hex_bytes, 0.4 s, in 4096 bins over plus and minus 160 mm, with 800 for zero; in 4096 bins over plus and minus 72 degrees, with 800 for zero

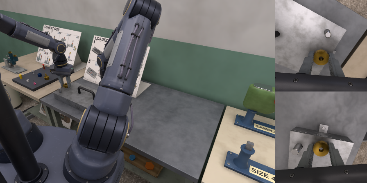R -128 526 731, 0 100 0, -26 0 -97, 33. L -406 526 902, 0 100 0, -99 0 17, 32. Base. Camera 1391, 1 53 85, 100 -1 0

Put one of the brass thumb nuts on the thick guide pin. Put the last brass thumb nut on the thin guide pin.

800802805800801AE4FE680D803801800800A59CD4800800800
